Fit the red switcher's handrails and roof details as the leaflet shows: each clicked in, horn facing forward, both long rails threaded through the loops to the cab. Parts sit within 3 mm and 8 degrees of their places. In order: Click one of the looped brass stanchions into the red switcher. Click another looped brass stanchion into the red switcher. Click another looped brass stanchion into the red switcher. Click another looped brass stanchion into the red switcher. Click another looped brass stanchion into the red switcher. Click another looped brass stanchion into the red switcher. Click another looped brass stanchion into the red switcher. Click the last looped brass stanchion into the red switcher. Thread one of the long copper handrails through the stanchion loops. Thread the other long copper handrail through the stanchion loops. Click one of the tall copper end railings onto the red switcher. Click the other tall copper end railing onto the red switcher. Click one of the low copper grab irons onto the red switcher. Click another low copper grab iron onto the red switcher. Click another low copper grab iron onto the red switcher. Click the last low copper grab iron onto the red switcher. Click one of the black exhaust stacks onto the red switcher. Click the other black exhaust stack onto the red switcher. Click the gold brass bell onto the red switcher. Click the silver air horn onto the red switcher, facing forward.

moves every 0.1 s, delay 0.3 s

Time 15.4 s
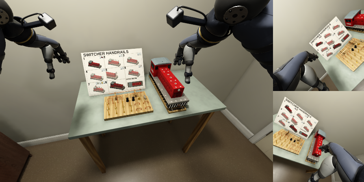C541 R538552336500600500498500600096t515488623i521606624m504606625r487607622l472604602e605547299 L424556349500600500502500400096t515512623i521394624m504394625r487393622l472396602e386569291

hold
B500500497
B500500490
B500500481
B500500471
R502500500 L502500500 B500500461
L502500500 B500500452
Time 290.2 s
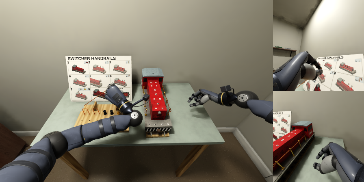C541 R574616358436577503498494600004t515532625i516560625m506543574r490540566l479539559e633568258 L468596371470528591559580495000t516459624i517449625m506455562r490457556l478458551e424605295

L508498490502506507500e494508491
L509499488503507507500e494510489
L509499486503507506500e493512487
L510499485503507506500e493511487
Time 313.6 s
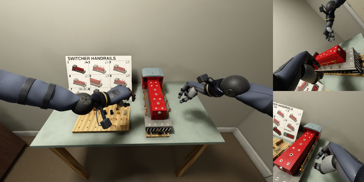C541 R554599350458590504498495600004t515532625i516560625m506543574r490540566l479539559e630564265 L488598344530585543433551446007t515469624i515438625m507457574r490460566l479461560e393525291

L472512504498485497500e479529489
L473511504498485497500e480530489
L472511505498484498500e482529488
L471511506498485498500e485526488
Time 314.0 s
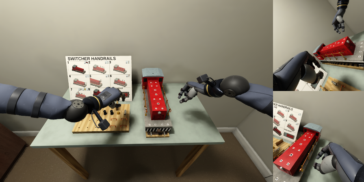C541 R554600350458591504498495600004t515532625i516560625m506543574r490540566l479539559e631564265 L476603346523586546449551431007t515469624i515438625m507457574r490460566l479461560e384536287

L472512505498485497500
L473510505498485497500
L474511504498486497500
L475510505498487497500
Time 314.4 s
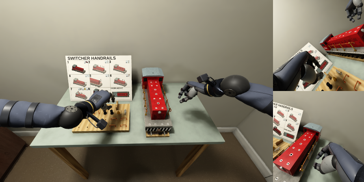C541 R554600350458590504498495600004t515532625i516560625m506543574r490540566l479539559e631564265 L464607348517586548466550421007t515469624i515438625m507457574r490460566l479461560e377547282

L476510505498487498500e498504497
L477510504498487498500e498502498
L478510504498488498500e499504498
L480511505499488499500
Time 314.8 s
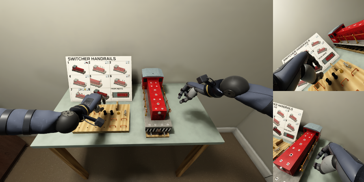C541 R554600350458590504498495600004t515532625i516560625m506543574r490540566l479539559e631564265 L452613350510587548488548413007t515469624i515438625m507457574r490460566l479461560e374551279

L484511506499489499500
L487512506500490500500
L489512506500491500500
L493513507500493500500
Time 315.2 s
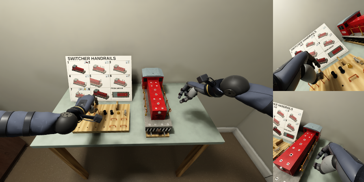C541 R554600350458591504498495600004t515532625i516560625m506543574r490540566l479539559e631564265 L443617353504588547505547412007t515469624i515438625m507457574r490460566l479461560e374552279

L496513507
L498512506
L499509505500499500500e505503506
L500505503e504500505
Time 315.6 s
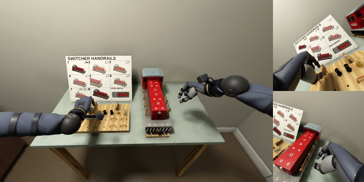C541 R554600350458591504498495600004t515532625i516560625m506543574r490540566l479539559e631564265 L439622355499588547513547413007t515469624i515438625m507457574r490460566l479461560e376556282

hold
hold
hold
hold
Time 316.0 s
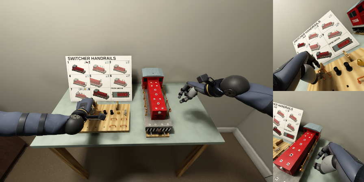C541 R554600350458591504498495600004t515532625i516560625m506543574r490540566l479539559e631564265 L439625357499588547514547413007t515469624i515438625m507457574r490460566l479461560e378557283

L500501500
L500501501t500496500i500502500
L500501501i500503500
hold
Lt500497499r500500499
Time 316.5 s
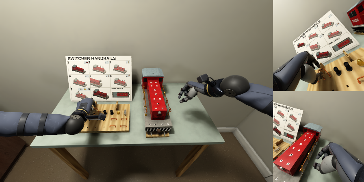C541 R554600350458590504498495600004t515532625i516560625m506543574r490540566l479539559e631564265 L439626357499588547514547413004t515467624i515439625m507457574r490460566l479461560e378557284

Lt501495499i501504499m500500497r500500497l501500498
Lt501500500i500501500m499500500r500499500l501500500
Lt500497499i500503499m500500499r500500499l500500499
Lt500503501i500499501m500500502r500500502l500500501
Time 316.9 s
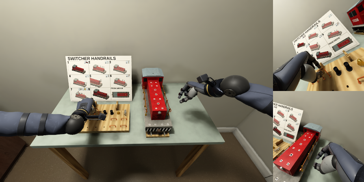C541 R554600350458591504498495600004t515532625i516560625m506543574r490540566l479539559e631564265 L439626357499588547514547413000t515462623i516442625m507456573r490460564l479461559e378557284

Lt500499500i500501500m500500501r500500501
Lt500500501i500500501
Lt500497500i500503500
Lt499497501i500503501
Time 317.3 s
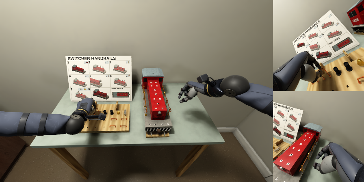C541 R554600350458591504498495600004t515532625i516560625m506543574r490540566l479539559e631564265 L439626357499588547514547413000t515463624i516442625m506457574r490460566l479461559e378557284

Lt500496500i501504500
Lt500496500i501505500
Lt501497498i501505498
Lt501495498i501507497m500500497r500500497l500500498
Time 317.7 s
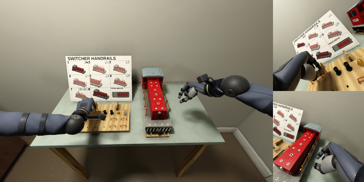C541 R554600350458591504498495600004t515532625i516560625m506543574r490540566l479539559e631564265 L439626357499588547514547413000t515460625i516444626m506457574r490460566l479461560e378557284

hold
Lt500492498i500506498m500500497r500500497l501500497
Lm500500497r500500497
Lm500500497l500500498
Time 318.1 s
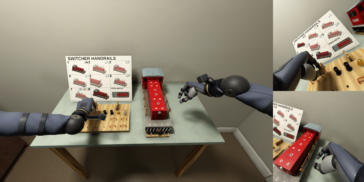C541 R554600350458591504498495600004t515532625i516560625m506543574r490540566l479539559e631564265 L439626357499588547514547413000t515460624i517447625m506457571r490460563l479461558e378557284

hold
Lt501494498i501508498m500500497r500499498l500499498
hold
hold
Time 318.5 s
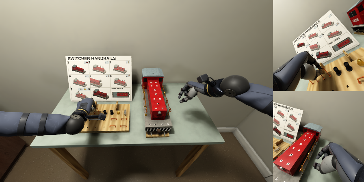C541 R554600350458591504498495600004t515532625i516560625m506543574r490540566l479539559e631564265 L439626357499588547514547413000t515459624i516446626m506456568r490460561l479461555e378557284

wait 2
L500499500
L500497500
L500496500
L500496499
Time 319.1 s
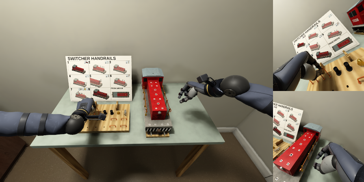C541 R554600350458591504498495600004t515532625i516560625m506543574r490540566l479539559e631564265 L439626357499588547514547413000t515460624i516446626m506456566r490459560l479460554e378557284

L500495499
L500494500
L500493500
L501493500
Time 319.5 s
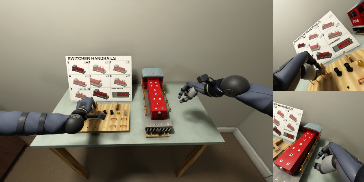C541 R554600350458590504498495600004t515532625i516560625m506543574r490540566l479539559e631564265 L439624357499588547514547413000t515460624i516446626m506456566r490459560l479460554e377556283

L501493500
L500494500
L499495500
L500497500
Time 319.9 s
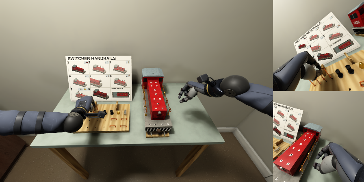C541 R554600350458591504498495600004t515532625i516560625m506543574r490540566l479539559e631564265 L439621357499588547514547413000t515460624i516446626m506456566r490459560l479460554e377555282

hold
hold
hold
hold
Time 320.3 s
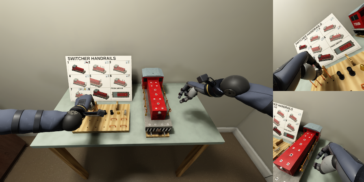C541 R554600350458591504498495600004t515532625i516560625m506543574r490540566l479539559e631564265 L439620357499588547514547413000t515460624i516446626m506456566r490459560l479460554e376554282

L503497499
L506492497e503495503
L510488495e503492504
L512487494e504493505
L515488493e506496507
L517490492e507496509
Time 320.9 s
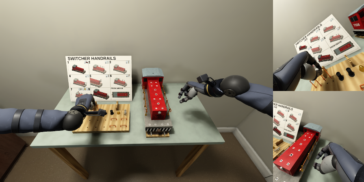C541 R554600350458591504498495600004t515532625i516560625m506543574r490540566l479539559e631564265 L441617356499588547514547413000t515460624i516446626m506456566r490459560l479460554e377552283

L520491490e511497512
L523492488501501500500t502493498i501507498m500499500r500499499l500499499e514498514
L526494486e516500516
Re500497500 L528494485e519501519
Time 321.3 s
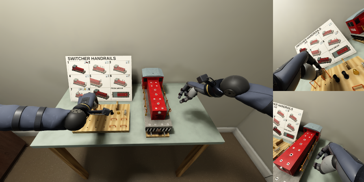C541 R554600350458591504498495600004t515532625i516560625m506543574r490540566l479539559e631564265 L448613353499588547514547413000t515460624i516446626m506456566r490459560l479460554e381551287

L529494484501500500500e523501521
L530494484e525501522
L531494483501501500500e528503521
L532492483e530501521
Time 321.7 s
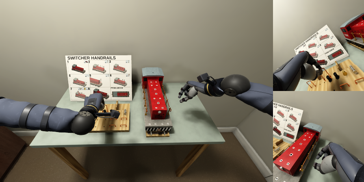C541 R554600350458590504498495600004t515532625i516560625m506543574r490540566l479539559e631564265 L459610347499588548513548413000t515460625i516446626m506456566r490458559l479459553e389551295

L533493482501500499500e533503521
L534492482501500499500e536504520
L534492483e538506518
L535492483501501500500e540504517
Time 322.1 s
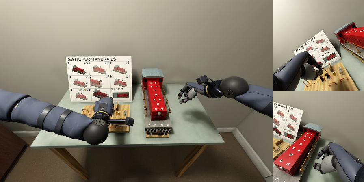C541 R554601350458591504498495600004t515532625i516560625m506543574r490540566l479539559e631564265 L473608340500587550513549414000t515460625i516446626m506456566r490458559l479459553e402553304

L535494485e542506515
L536496488e542507513
L536499489e543507510
L537499491e544501507
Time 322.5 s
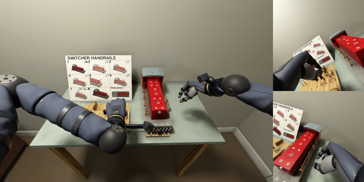C541 R554600350458590504498495600004t515532625i516560625m506543574r490540566l479539559e631564265 L490604331501586551513550415000t515460625i516446626m506456566r490458559l479459553e419555311

L536499493e544493504
L534499495e540492502
L533500498e534497500
L532501500
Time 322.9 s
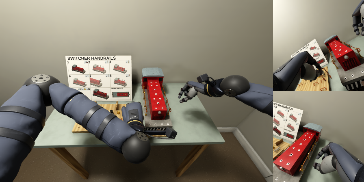C541 R554600350458591504498495600004t515532625i516560625m506543574r490540566l479539559e630564265 L503603328501586551513550415000t515460625i516446626m506456566r490458559l479459553e438555314

L530501501
L528501501
L526501500e520513497
L524501501e519515496
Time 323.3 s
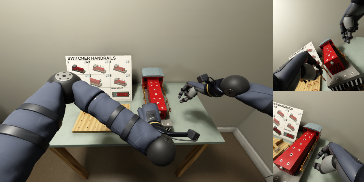C541 R554599350458591504498495600004t515532625i516560625m506543574r490540566l479539559e630563265 L518602327501586551513550415000t515460625i516446626m506456566r490458559l479459553e451554314

L520503502e515515496
L516506502e512516496
L512507502e508516497
L509507502e506513497
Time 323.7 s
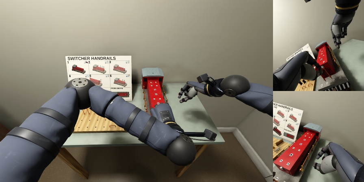C541 R554600350458590504498495600004t515532625i516560625m506543574r490540566l479539559e631564265 L529604328501586551513550414000t515460625i516446626m506456566r490458559l479459553e460561312

L505504501e503508498
hold
hold
hold
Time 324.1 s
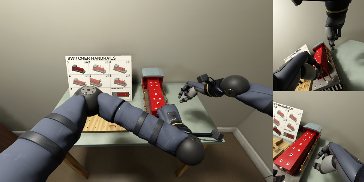C541 R554600350458590504498495600004t515532625i516560625m506543574r490540566l479539559e630564265 L534607328501586551513550414000t515460624i516446626m506456566r490458559l479459553e462566311

hold
hold
L498501500501501500500
L498501501502502500500e495506501
L498502502e494510500
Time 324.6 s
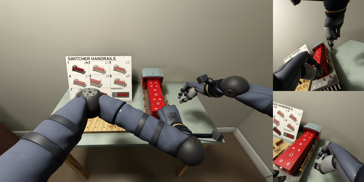C541 R554600350458590504498495600004t515532625i516560625m506543574r490540566l479539559e631564265 L534607328501586551513550415000t515460624i516446626m506456566r490458559l479459553e462566311

L498502502e496510499
L498502501e497509499
L499503500e498510499
Le499506499
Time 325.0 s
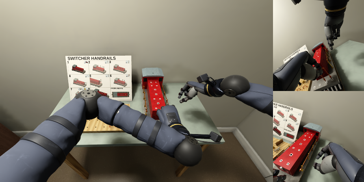C541 R554600350458590504498495600004t515532625i516560625m506543574r490540566l479539559e631564265 L533608329502585552511552415000t515460624i516446626m506456566r490458559l479459553e461569311

hold
hold
hold
hold
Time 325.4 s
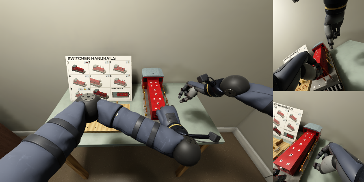C541 R554600350458590504498495600004t515532625i516560625m506543574r490540566l479539559e631564265 L533608329502585552511552415000t515460624i516446626m506456566r490458559l479459553e460572311

L500500499
Le499507499
hold
L500501500
Le499504499
L500502500
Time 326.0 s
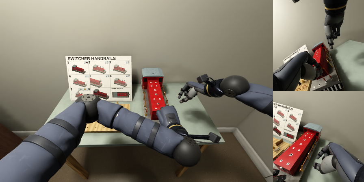C541 R554600350458590504498495600004t515532625i516560625m506543574r490540566l479539559e631564265 L533608329502585552511552415000t515460624i516446626m506456566r490458559l479459553e460573311

L500502500
L500502500e499506499
L500502500e499508498
L500503500e499507499
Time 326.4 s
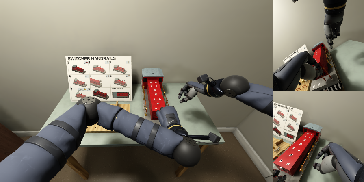C541 R554600350458590504498495600004t515532625i516560625m506543574r490540566l479539559e631564265 L533609329502585552511552415000t515460624i516446626m506456566r490458559l479459553e460575310

Le499503499
hold
Lt500494498
hold
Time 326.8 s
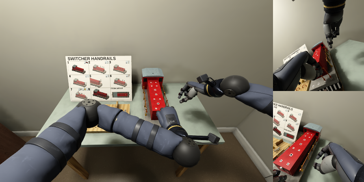C541 R554600350458591504498495600004t515532625i516560625m506543574r490540566l479539559e631564265 L533610329502585552511552415000t515460624i516446626m506456566r490458559l479459553e459577310

hold
L499501500t501491498i502509497
L499502499t502486495i503514494e499506499
L500502499t502482493i503518492m500500499r500500499l500500499e499509498
